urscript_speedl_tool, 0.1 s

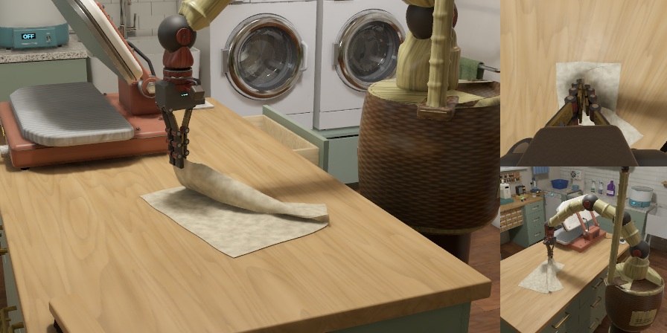R -157 514 1604, -1 100 0, 79 1 61, 2. Camera 1505, 0 32 95, 100 0 0

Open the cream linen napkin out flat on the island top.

speedl(in_tool([0.029, -0.055, 0.079, 0.00, 0.00, 0.00]), a=5)
rq_move(253)
